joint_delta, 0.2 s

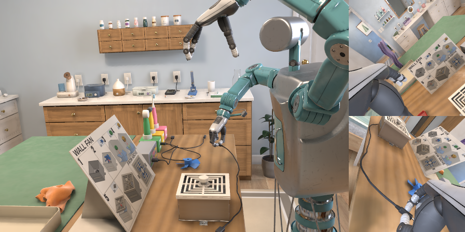R joints 110 77 -123 138 59 -37 22, 379 -217 51, 1 0 -100, 64 76 0, 0, tips 17 35 106, 19 55 108, 7 45 63. L joints 23 128 32 92 124 -90 21, 375 377 516, 0 0 -100, -100 0 0, 96, tips 15 12 123, 21 -106 124, 4 -106 125. Torso joints 239. Base. Camera 348 1265 580, 14 -96 -25, -99 -14 -5

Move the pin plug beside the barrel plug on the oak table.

R511596497496566489401501t502504499i501495498m500500500 B500500500
